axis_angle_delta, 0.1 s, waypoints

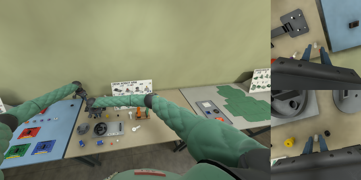R 671 288 27, 0 0 -100, 5 100 0, 21. L 883 461 59, 0 0 -100, 53 85 0, 30. Base. Camera 150 -4 842, 71 -10 -69, -14 -99 1

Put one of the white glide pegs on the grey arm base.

right position: 0.0 0.0 0.0; rotation: -0.57 -0.08 0.81 0.7
left position: 0.0 0.0 0.0; rotation: 0.01 -0.42 0.91 0.6
base: 0.0 0.0 0.0
